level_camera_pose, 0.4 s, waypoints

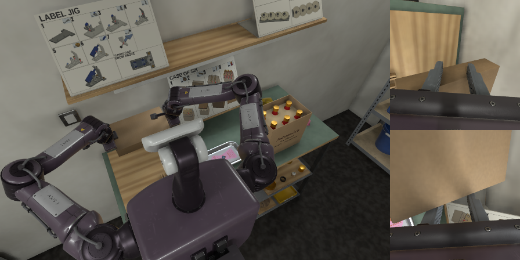R -170 894 871, -24 85 47, -38 -53 76, 40. L -439 895 738, -19 85 49, -38 -53 76, 40. Base. Camera 1214, -3 75 67, 100 4 0
R457723468476585547462447576040 L390724434481585549462447576040 B500500500

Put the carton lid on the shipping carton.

R455723466473585546462447576040 L393723435484585551462447576040 B499496500
